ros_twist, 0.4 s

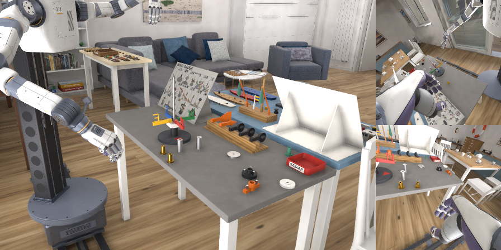R 556 -470 95, 0 35 -94, 100 -1 0, 29, tips 15 25 124, 21 68 126, 4 69 125, -13 69 122, -28 71 109. L 421 399 513, -13 -5 -99, -38 93 0, 28, tips 15 -25 124, 21 -69 125, 4 -69 125, -13 -69 122, -28 -71 109. Base. Camera 1052 -1405 598, -21 91 -36, 98 22 0

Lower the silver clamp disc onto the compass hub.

right_twist: {linear: {x: -0.002, y: -0.007, z: -0.010}, angular: {x: 0.00, y: 0.00, z: 0.01}}
right_gripper: {position: 0.029}
right_thumb: {thumb_x: 0.000, thumb_y: 0.000, thumb_z: 0.000}
right_index: {index_x: 0.000, index_y: 0.000, index_z: 0.000}
right_middle: {middle_x: 0.000, middle_y: 0.000, middle_z: 0.000}
right_ring: {ring_x: 0.000, ring_y: 0.000, ring_z: 0.000}
right_little: {little_x: 0.000, little_y: 0.000, little_z: 0.000}
left_twist: {linear: {x: 0.000, y: 0.000, z: 0.000}, angular: {x: 0.00, y: 0.00, z: 0.00}}
left_gripper: {position: 0.028}
left_thumb: {thumb_x: 0.000, thumb_y: 0.000, thumb_z: 0.000}
left_index: {index_x: 0.000, index_y: 0.000, index_z: 0.000}
left_middle: {middle_x: 0.000, middle_y: 0.000, middle_z: 0.000}
left_ring: {ring_x: 0.000, ring_y: 0.000, ring_z: 0.000}
left_little: {little_x: 0.000, little_y: 0.000, little_z: 0.000}
cmd_vel: {linear: {x: 0.000, y: 0.000}, angular: {z: 0.000}}
